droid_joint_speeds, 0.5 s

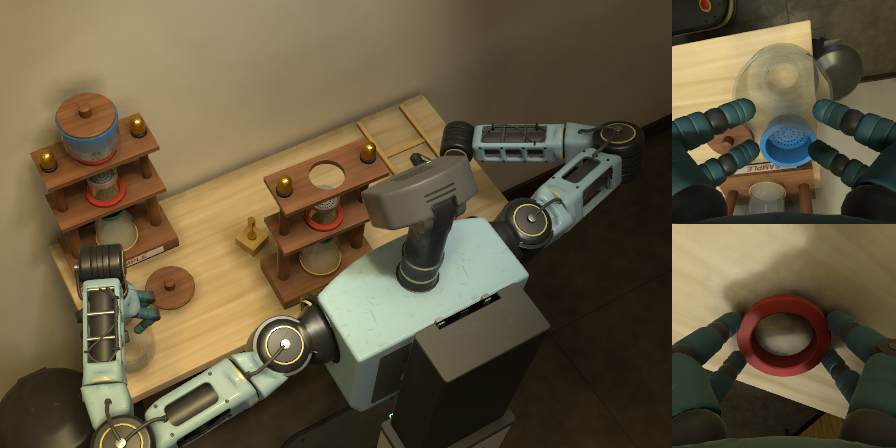R joints 102 83 -123 130 77 -73 108, 342 -309 22, 0 -1 -100, 50 -87 1, 65, tips 19 -40 131, 19 41 131, -19 41 131, -19 -41 131. L joints 111 103 -105 125 90 -98 -78, 327 420 143, -1 0 -100, 17 98 0, 38, tips 19 27 111, 19 -27 112, -19 -27 111, -19 27 111. Torso joints 604. Camera -500 546 1671, 46 -32 -83, -50 -87 6

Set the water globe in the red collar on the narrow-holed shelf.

[0.07, 0.05, 0.07, 0.05, 0.08, -0.12, -0.02, 0.58, 0.000, 0.016, -0.003, 0.000, -0.024, -0.003, 0.000, -0.024, -0.005, 0.000, 0.024, -0.004, 0.00, 0.00, 0.00, 0.00, 0.00, 0.00, 0.00, 0.66, 0.000, 0.000, 0.000, 0.000, 0.000, 0.000, 0.000, 0.000, 0.000, 0.000, 0.000, 0.000, 0.000]
